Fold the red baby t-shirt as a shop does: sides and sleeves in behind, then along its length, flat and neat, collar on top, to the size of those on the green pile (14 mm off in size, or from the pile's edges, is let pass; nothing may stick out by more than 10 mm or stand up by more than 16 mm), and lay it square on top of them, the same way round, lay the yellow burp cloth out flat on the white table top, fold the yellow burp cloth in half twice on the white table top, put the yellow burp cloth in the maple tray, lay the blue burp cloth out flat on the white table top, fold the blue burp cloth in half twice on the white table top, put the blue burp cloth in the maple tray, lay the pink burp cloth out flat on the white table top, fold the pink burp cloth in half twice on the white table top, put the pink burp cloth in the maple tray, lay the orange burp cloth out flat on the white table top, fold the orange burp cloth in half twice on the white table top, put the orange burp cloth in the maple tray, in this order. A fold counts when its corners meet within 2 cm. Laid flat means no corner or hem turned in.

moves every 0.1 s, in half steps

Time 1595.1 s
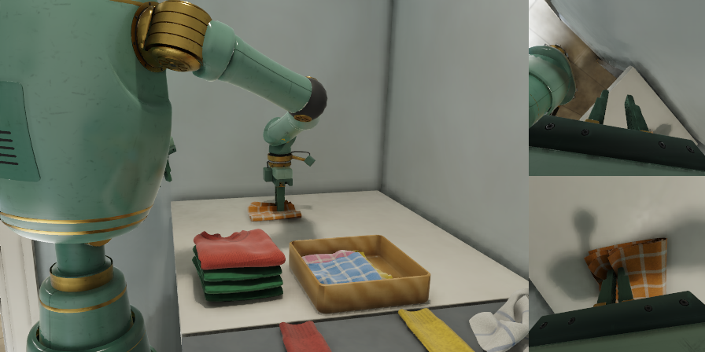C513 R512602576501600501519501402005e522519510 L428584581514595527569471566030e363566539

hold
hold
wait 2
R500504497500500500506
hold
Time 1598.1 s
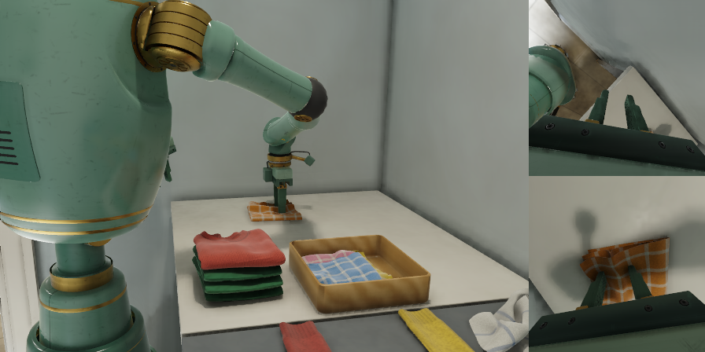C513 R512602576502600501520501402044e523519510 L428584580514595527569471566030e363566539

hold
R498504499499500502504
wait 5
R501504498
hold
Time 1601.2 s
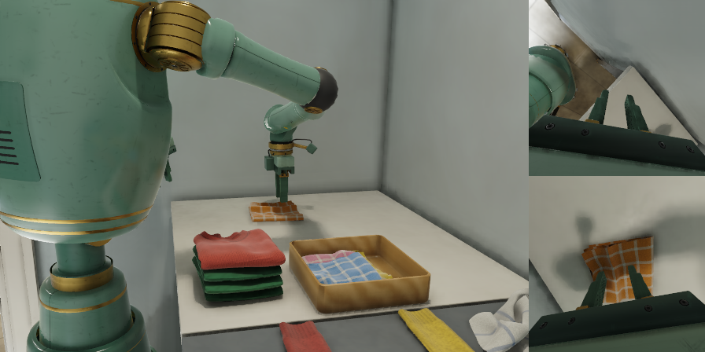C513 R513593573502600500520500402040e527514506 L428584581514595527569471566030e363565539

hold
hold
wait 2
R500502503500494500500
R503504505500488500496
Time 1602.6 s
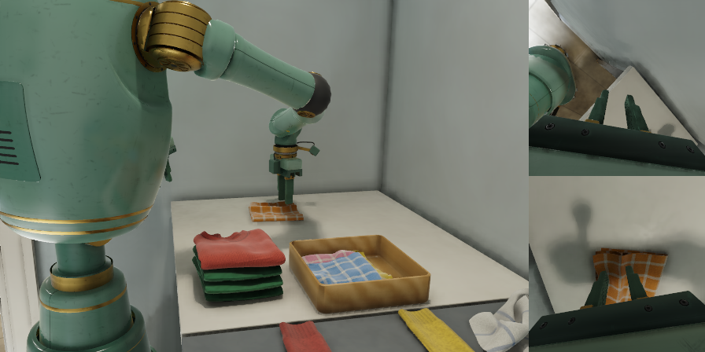C513 R516596577501600501542500409032e524516510 L428584581514595527569471566030e363566539

hold
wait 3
R501506498
R503518500
R502526501
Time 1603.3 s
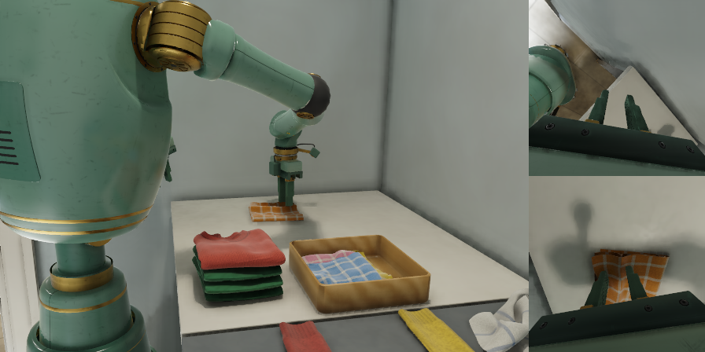C513 R516598577501600501542500409032e524517510 L428584581514595527569471566030e363565539

R500526500
R501522498
R500512500501498498500
hold
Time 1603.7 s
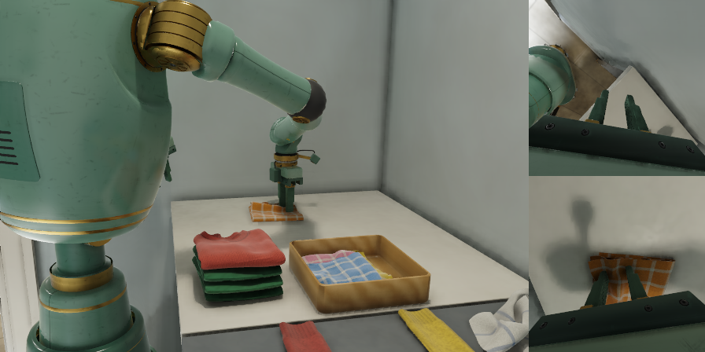C513 R516602577502600501543500410032e522519510 L428584580514595527569471566030e363565539

R501504498
hold
hold
hold
hold
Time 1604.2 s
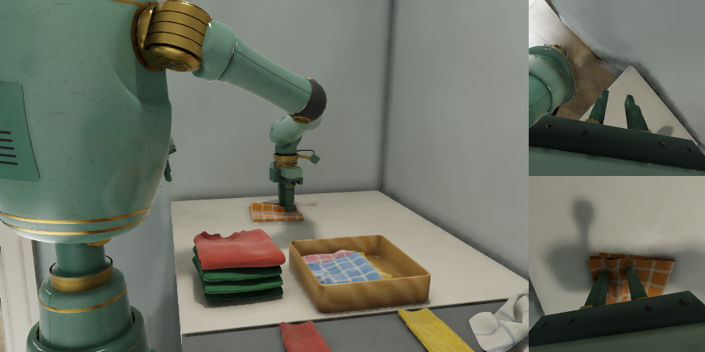C513 R516602577502600501543501410032e522519510 L428584580514595527569471566030e362566539

R500502497498500499497
hold
R501504496500500500497
hold
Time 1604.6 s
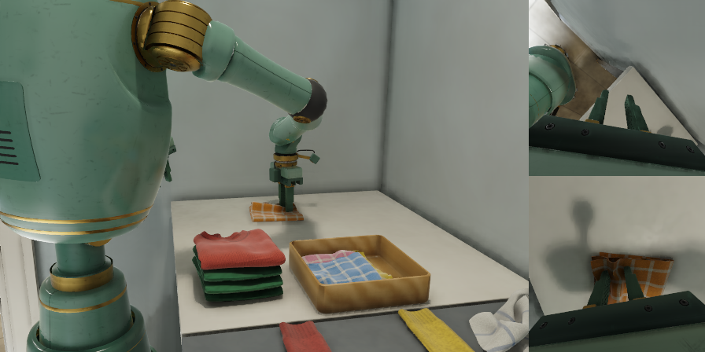C513 R516602577502600501543500410026e522519510 L428584581514595527569471566030e363566539

R502504494499500502496
R502504494
R502504494
hold
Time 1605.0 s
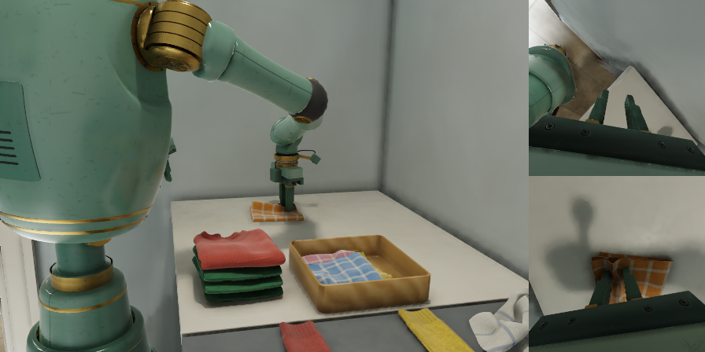C513 R517602577501600501543500410022e523519510 L428584581514595527569471566030e363566539

R502504494498502499504
hold
R502504494500500500503
R502504494
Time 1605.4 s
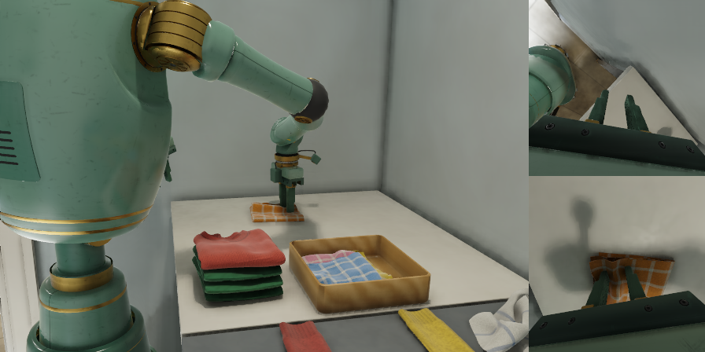C513 R517602576502600501543500410029e523519509 L428584581514595527569471566030e363565539

R502504494500500500504
R504504493
R502504491498500499503
hold
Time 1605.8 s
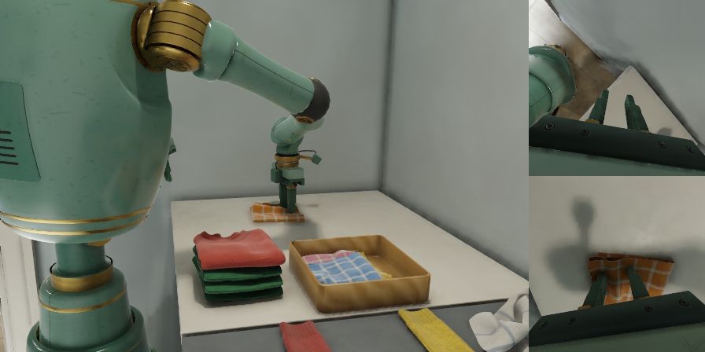C513 R517602575502600501543500410036e524519508 L428584581514595527569471566030e363566539

R502504494
hold
hold
hold
R500492497
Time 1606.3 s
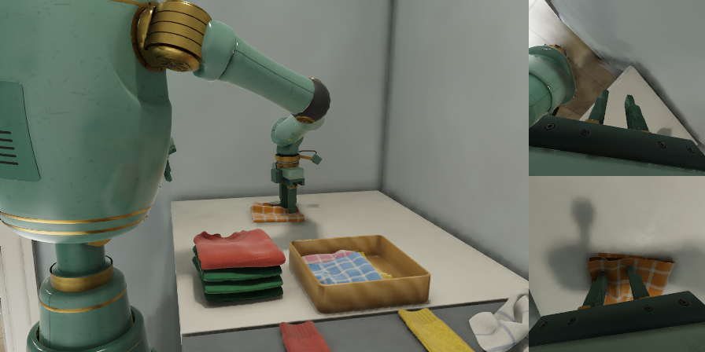C513 R517602575502600501543500410036e524519508 L428584581514595527569471566030e363566539

R500480497499500502500
R500474497499502502500
R500472500499504502500
R496476505500508500500
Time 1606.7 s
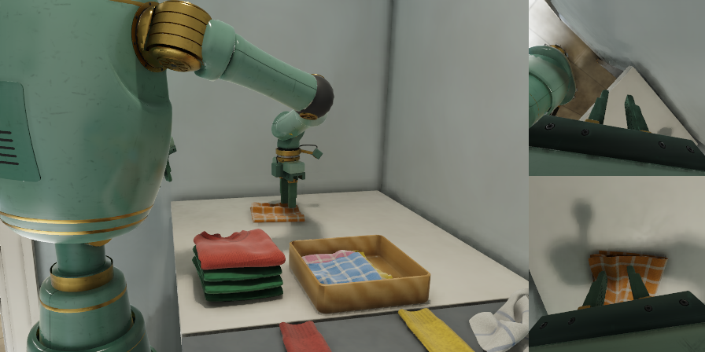C513 R518598574502600501542500409036e525517507 L428584581514595527569471566030e363566539

R494482508500512500500
R490486512500514500500
R487488515500516500500
R486492517500516500500
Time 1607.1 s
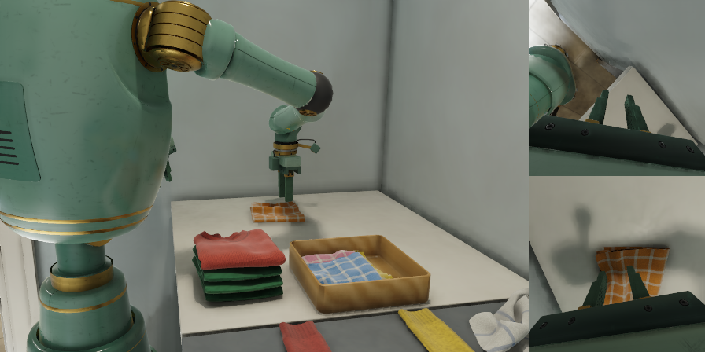C513 R515594577501600501532500405036e525515509 L428584581514595527569471566030e363566539

R487496518500516500500
R487500518498514499500
R489502517498514499500
R487504515500514500500
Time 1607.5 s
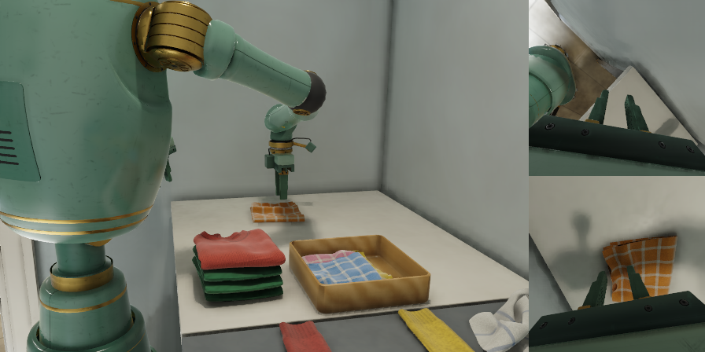C513 R513594581502600500520499402036e522515514 L428584581514595527569471566030e363566539

R488504514500512500496
R491504514500510500500
R491504514500508500500
hold
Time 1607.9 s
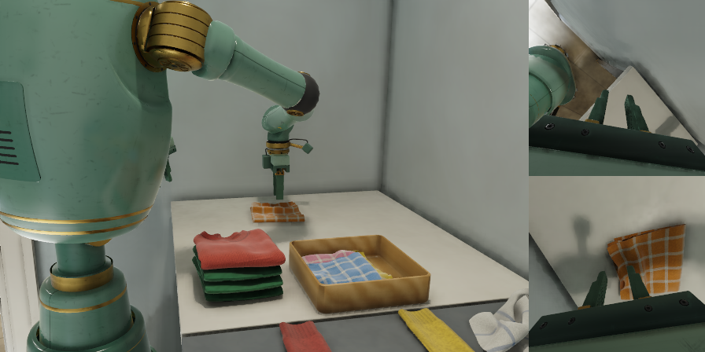C513 R511595584502600499512499401036e518516517 L428584581514595527569471566030e363566539

hold
hold
hold
hold
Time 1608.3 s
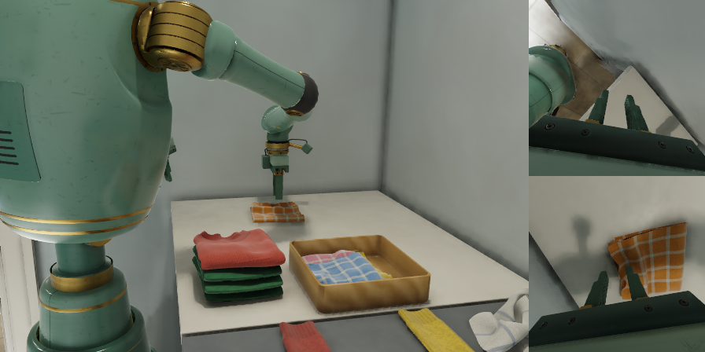C513 R510595585502600499512499401032e518516517 L428584581514595527569471566030e363566539

R500506500
R502518501
R502526501500500500503
R502530501
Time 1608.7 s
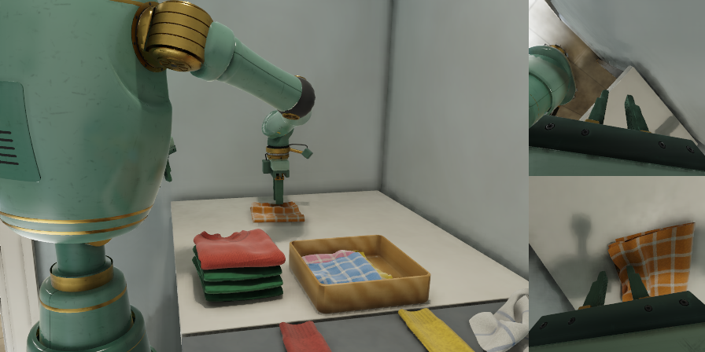C513 R511599585502600499512499401035e517518518 L428584581514595527569471566030e363566539

R499522502500500500496
R500510500
R501504498
hold
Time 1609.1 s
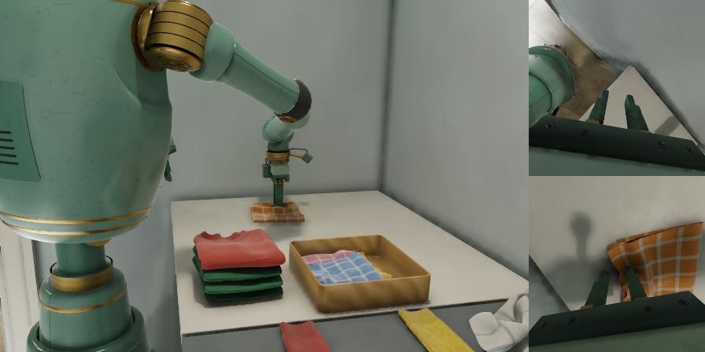C513 R511602585501600499512499401031e515520519 L428584581514595527569471566030e363565539

R500502500
R500502500
R500502497500500500496
R501502496
R500500494500500500496
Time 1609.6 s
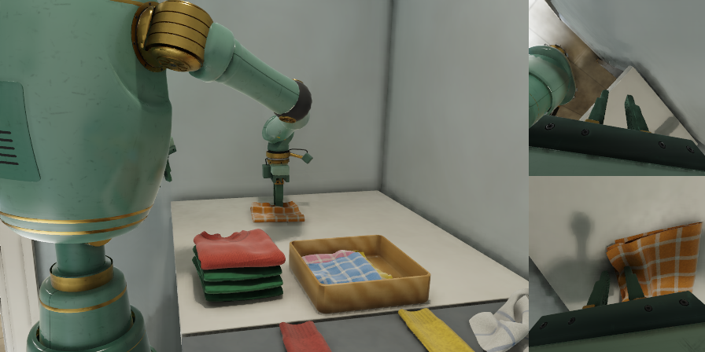C513 R511602585501600499512499401023e515520519 L428584581514595527569471566030e363565539

R500502494
R502502494500500500496
R501500493
R500502494500500500496
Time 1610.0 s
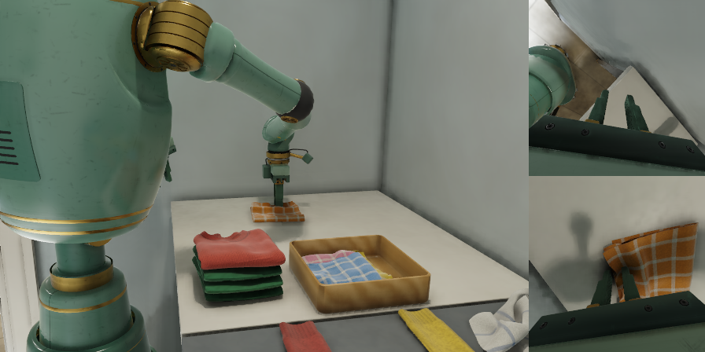C513 R511602584502600499512499401015e516520518 L428584581514595527569471566030e363566539

R500502494
R500500494500500500496
R501502493
R502502494500500500497
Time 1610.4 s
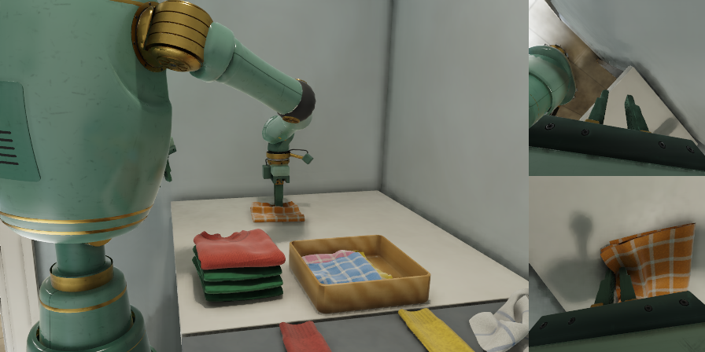C513 R511602583502600499512499401009e517520517 L428584581514595527569471566030e363566539

R502500494
R500502494500500500497
hold
R498502499500500500497
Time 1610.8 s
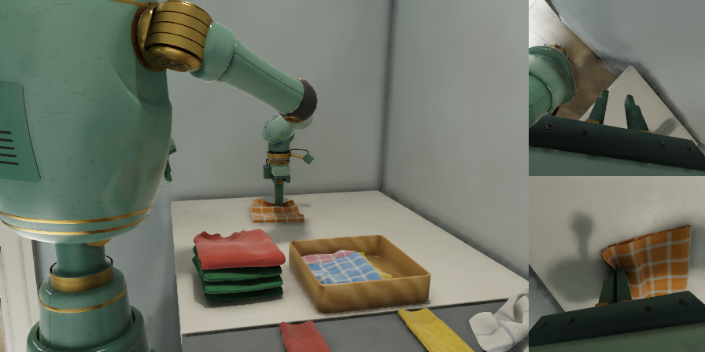C513 R511602582502600499512499401003e518520516 L428584581514595527569471566030e363566539

hold
hold
R498502499500500500506
hold
hold
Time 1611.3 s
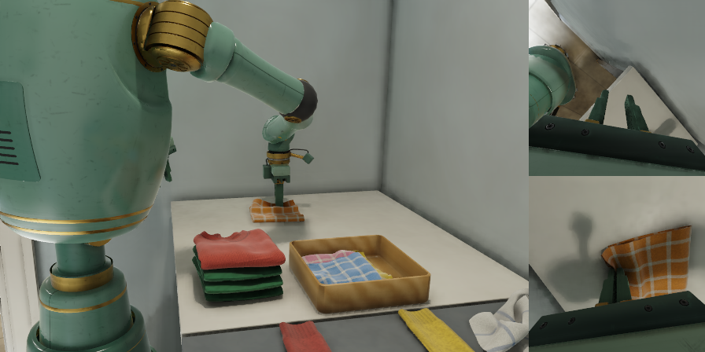C513 R511602582502600499512499401003e518520516 L428584581514595527569471566030e363566539

hold
hold
R498490499
R498480496
R500470494
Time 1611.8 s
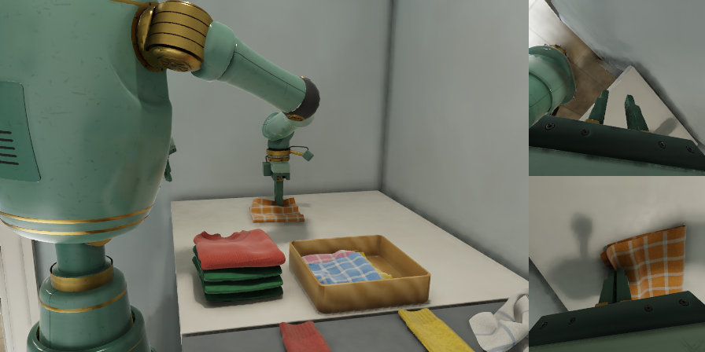C513 R511599581502600499512499401003e519519515 L428584581514595527569471566030e363566539

R499468492499502502500
R501466490494502500500
R501468490488500498500
R501474490487500500500
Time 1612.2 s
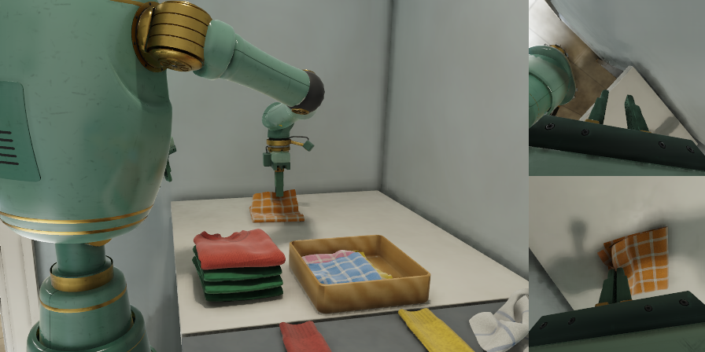C513 R511592580502600494511494401003e521515514 L428584581514595527569471566030e363566539

R501480490490500499500
R501488493
R500496497498500499500
hold
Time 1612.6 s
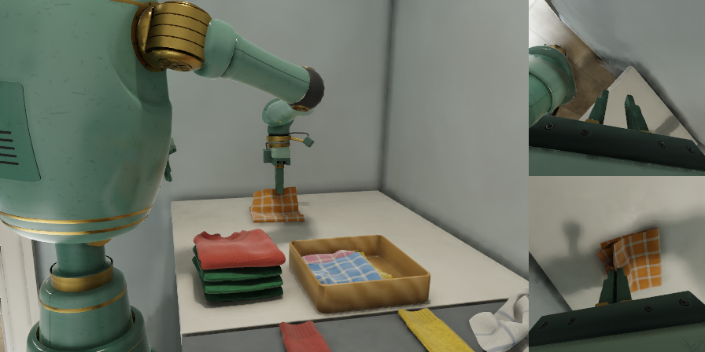C513 R511590578503600491511490401003e521513515 L428584581514595527569471566030e363566539

hold
R502504501497500500500
R503510503
R502514504
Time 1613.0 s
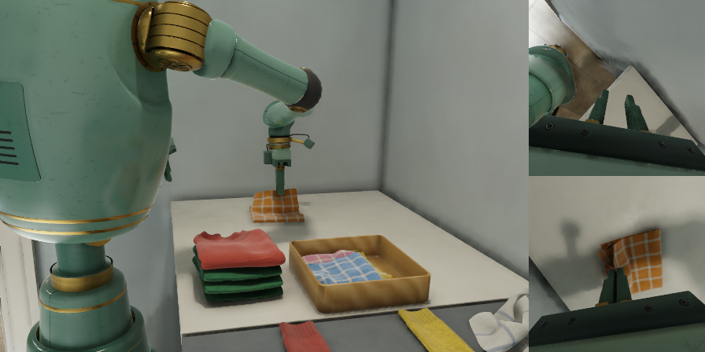C513 R512592579503599489511489401003e520514516 L428584581514595527569471566030e363566539

R499516504498502499500
R500520503
R500520503498500499500
R502518504
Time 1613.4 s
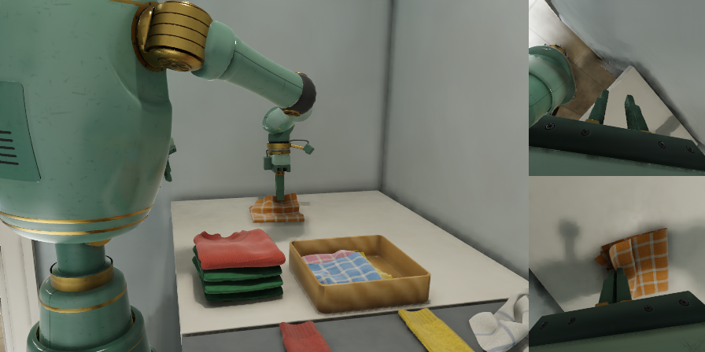C513 R512596580503599488511488401003e517516518 L428584581514595527569471566030e363566539

R502518504
R500516503
R502512501
R502506501
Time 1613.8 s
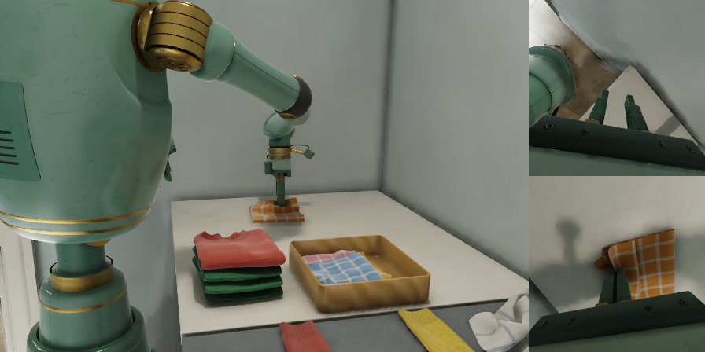C513 R513599580503599488511488401003e515518520 L428584581514595527569471566030e363566539

hold
hold
R498488496
R499476492
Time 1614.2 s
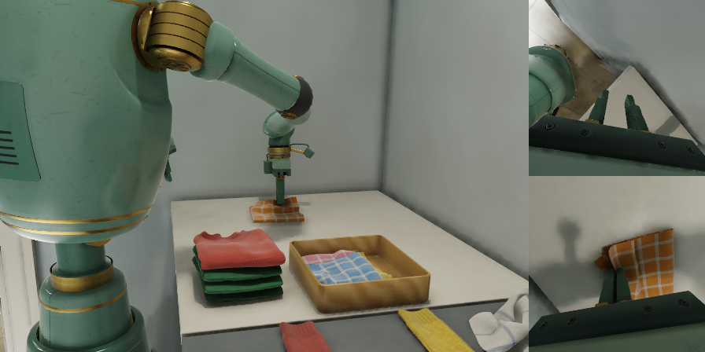C513 R512599580503599488511488401003e516518519 L428584581514595527569471566030e363566539

R501472490500498500500
R500472487
R502470486
R502468486
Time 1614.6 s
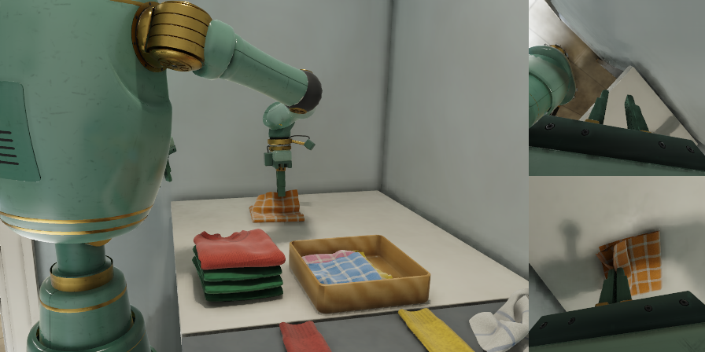C513 R513591577504599489512488401003e520515516 L428584581514595527569471566030e363566539

R503468484499498502500
R503470481
R501470477502500501500
R502472473504500501500
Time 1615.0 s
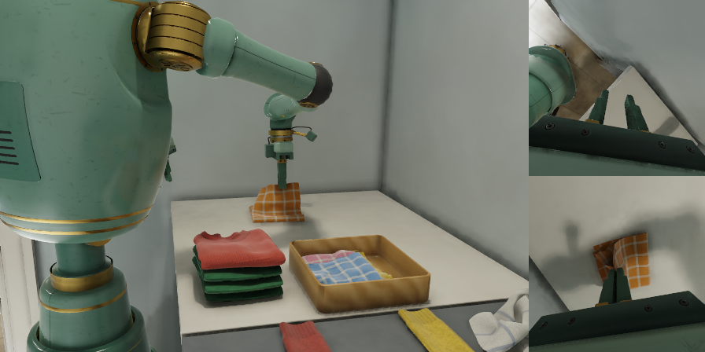C513 R513585573503599490512490401003e525511511 L428584581514595527569471566030e363566539

R504472467507500501500e532476459
R507470464507500501500
R506470458506500502500
R506472455506500502500
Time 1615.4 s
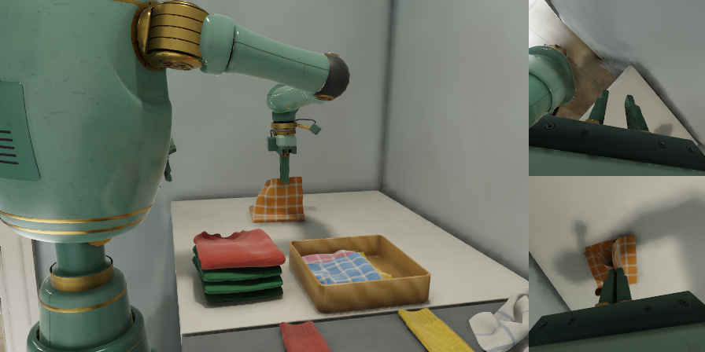C513 R515578564503600496513496401003e532506501 L428584581514595527569471566030e362565539

R506478455506500502500
R505486454507500501500
R503492453507500501500
R504498451509500502500
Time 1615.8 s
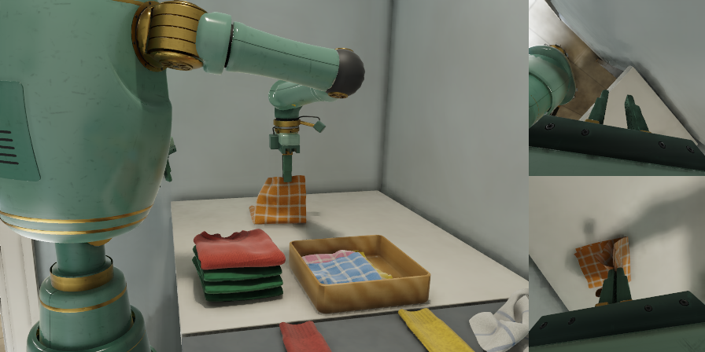C513 R516576556502600501513501401003e537504488 L428584581514595527569471566030e362565539

R506504450509500502500
R506506450509500502500
R506508450509500502500
R507512451510500501500
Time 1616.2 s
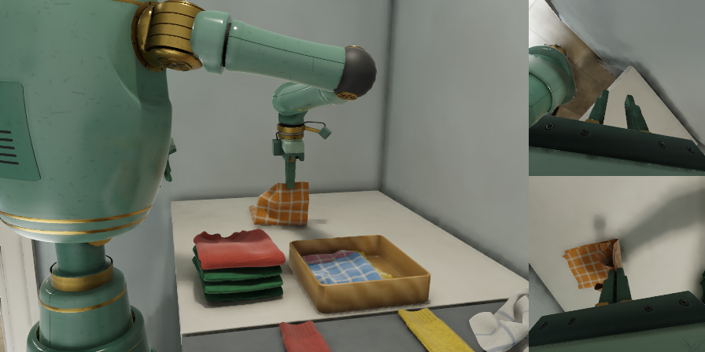C513 R517577543501600509512509401003e539504474 L428584581514595527569471566030e362565539

R507516454510500501500
R506516455509500502500
R504516461509500502500
R503520466509500502500
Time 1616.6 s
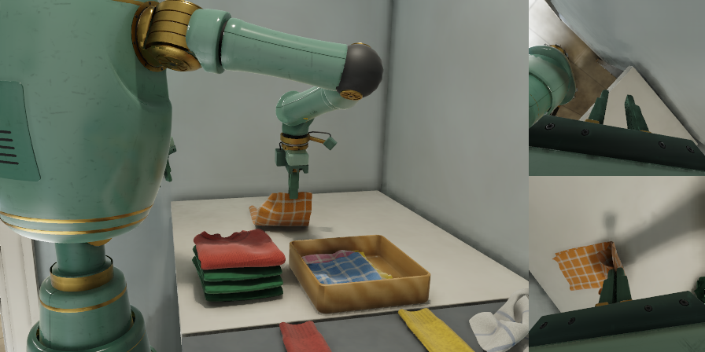C513 R518581534500599516512516402003e539503461 L428584581514595527569471566030e362565539

R505526470509500502500
R506530474510500501500
R505532475510500501500
R502532476509500502500
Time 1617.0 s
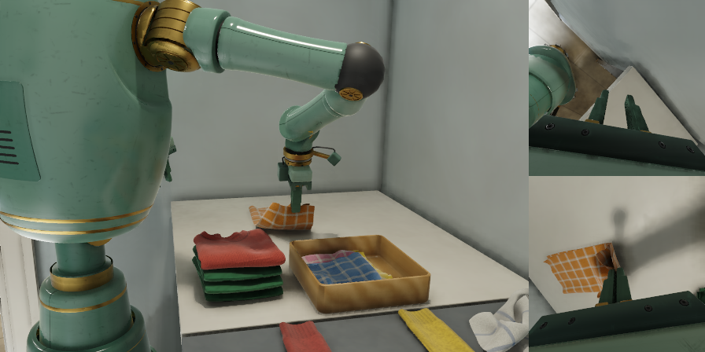C513 R519588528499597523512523403003e538502454 L428584581514595527569471566030e362565539

R502532479507500501500
R503532481507500501500
R501528483507500501500
R502524486506500500500
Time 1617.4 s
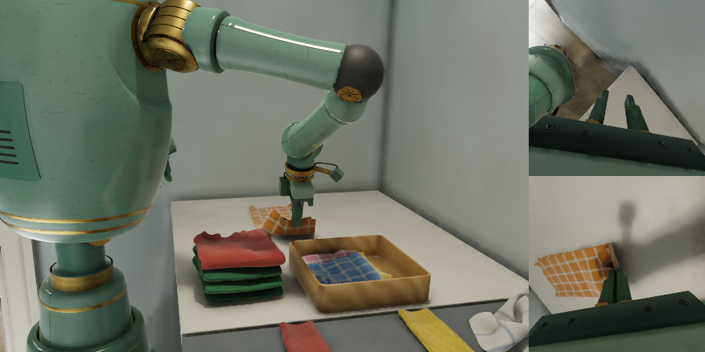C513 R520594525498596528512528405003e537503451 L428584581514595527569471566030e362565539

R500522487
R498520490503500500500
R498512496
hold
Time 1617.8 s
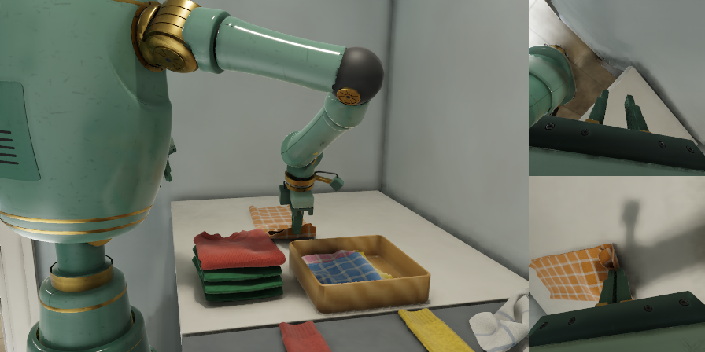C513 R520599523498596530512530405003e537504450 L428584581514595527569471566030e362565539

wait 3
R500500497
R500502494497500500500
R501504493496500499500
R502504491496500499500
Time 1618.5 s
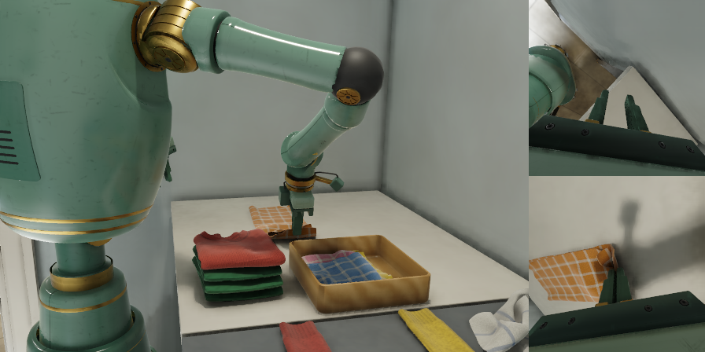C513 R520599522498596528512528405003e537504450 L428584581514595527569471566030e362565539

R502504491494500500500
R501504493
hold
R498500499498500499500
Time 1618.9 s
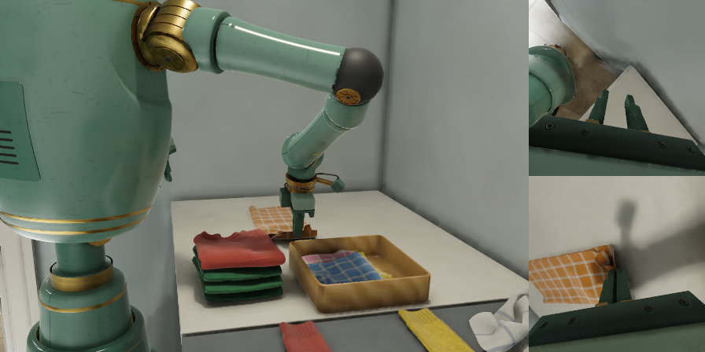C513 R520600520498597526512526404003e537504450 L428584581514595527569471566030e362565539

hold
hold
R498500499
R498500496497500500515
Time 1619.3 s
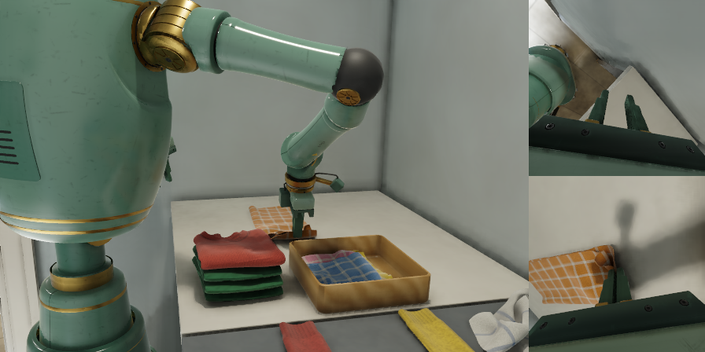C513 R520600520499597525513525404003e537504450 L428584581514595527569471566030e362565539

R498500496493500499508
R498498496493500499515
R500498494493500499500
R499500492493500499500
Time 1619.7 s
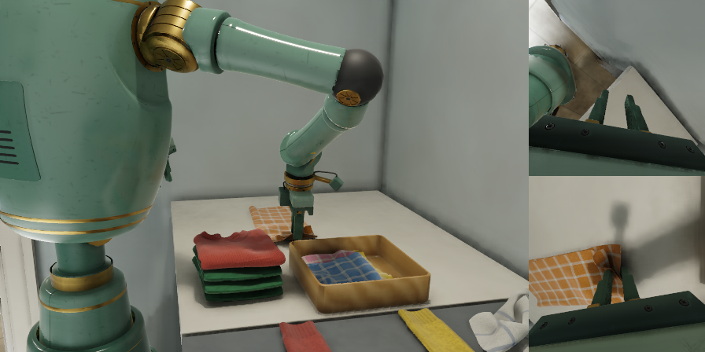C513 R520600519499598519513519403018e537505451 L428584581514595527569471566030e362565539

R501500490491500498500
R500500487488500498500
R503502484486500498500
R504504483484500497500
